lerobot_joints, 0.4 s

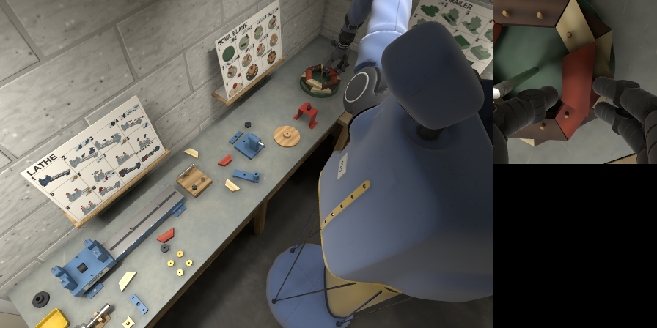R joints 27 114 -112 90 -3 17 -127, -8 -1015 941, 4 -7 -100, -89 -46 0, 39, tips 0 -30 176, 15 29 177, -15 34 178. Torso joints 904. Base. Camera 370 380 2106, 4 -53 -84, -100 -8 0
{"j1.pos": 26.7, "j2.pos": 114.1, "j3.pos": -112.1, "j4.pos": 90.4, "j5.pos": -3.2, "j6.pos": 16.9, "j7.pos": -127.2, "grip.pos": 25, "thumb_x.pos": 0.0, "thumb_y.pos": -29.9, "thumb_z.pos": 176.0, "index_x.pos": 15.2, "index_y.pos": 28.9, "index_z.pos": 177.5, "middle_x.pos": -15.2, "middle_y.pos": 33.8, "middle_z.pos": 178.4, "t1.pos": 904.3, "forward.pos": 0.0, "left.pos": 0.0, "turn_left.pos": 0.0}

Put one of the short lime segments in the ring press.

{"j1.pos": 25.5, "j2.pos": 118.7, "j3.pos": -109.2, "j4.pos": 94.0, "j5.pos": -5.3, "j6.pos": 17.6, "j7.pos": -128.7, "grip.pos": 26, "thumb_x.pos": 0.0, "thumb_y.pos": -31.4, "thumb_z.pos": 176.0, "index_x.pos": 15.2, "index_y.pos": 30.4, "index_z.pos": 177.5, "middle_x.pos": -15.2, "middle_y.pos": 31.2, "middle_z.pos": 178.2, "t1.pos": 904.0, "forward.pos": -0.1, "left.pos": 0.0, "turn_left.pos": 0.0}
